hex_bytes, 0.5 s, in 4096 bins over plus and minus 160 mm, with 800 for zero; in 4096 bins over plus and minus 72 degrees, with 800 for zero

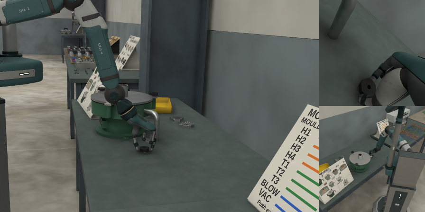R -36 466 1304, 0 100 0, 100 0 7, 19, tips 16 24 124, 15 70 125, 6 45 62. Base. Camera 482, 1 23 97, 100 -4 0

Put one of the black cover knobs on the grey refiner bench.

800800800800800800A627EF7438087F98B88088007E3862800800800
